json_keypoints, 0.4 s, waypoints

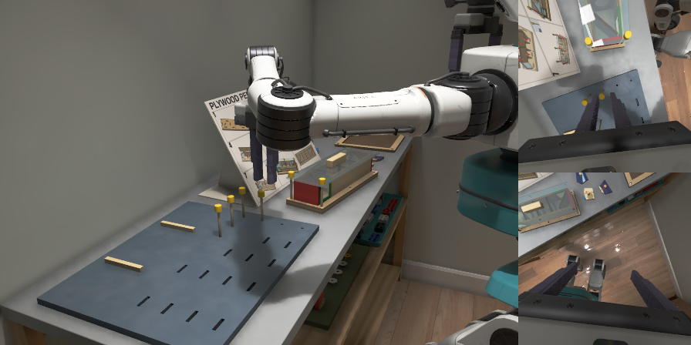R 336 -163 295, 0 0 -100, 0 -100 0, 128. L 396 429 123, 0 0 -100, -91 -41 1, 28. Base. Camera -465 907 483, 83 -45 -34, -48 -88 -2
{"right": {"points": [335.9, -162.9, 415.3, 335.9, -88.7, 295.5, 335.9, -236.7, 295.1]}, "left": {"points": [396.5, 429.7, 242.7, 374.2, 419.5, 122.8, 417.8, 438.8, 122.6]}, "base": [0.0, 0.0, 0.000]}

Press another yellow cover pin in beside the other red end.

{"right": {"points": [335.1, -163.4, 415.9, 335.1, -89.2, 296.0, 335.2, -237.2, 295.8]}, "left": {"points": [396.9, 437.9, 234.7, 374.6, 428.5, 114.8, 418.1, 447.8, 114.6]}, "base": [0.1, 0.1, 0.000]}
